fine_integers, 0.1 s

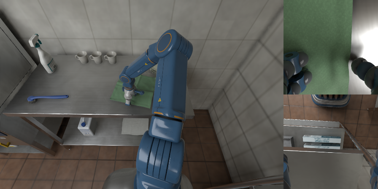R 379 11 1101, 0 0 -100, 0 100 0, 115, tips 0 -72 116, 15 70 117, -15 70 117. L -98 597 927, 2 4 -100, -24 -97 -4, 56, tips 0 40 116, 15 -39 117, -15 -38 117. Camera -21 75 1634, -1 62 -79, 100 1 0
37887,1088,110051,-12,-31411,1,11460,0,-7164,11575,1530,7046,11742,-1530,7046,11742,-9843,59688,92686,-30754,3725,-169,5599,0,3992,11584,1550,-3893,11715,-1515,-3839,11715

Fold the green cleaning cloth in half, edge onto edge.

37865,1091,110057,-13,-31413,1,11460,0,-7162,11576,1532,7043,11744,-1532,7043,11744,-9907,59736,92506,-30774,3779,-177,5589,0,3941,11620,1553,-3818,11762,-1514,-3853,11708
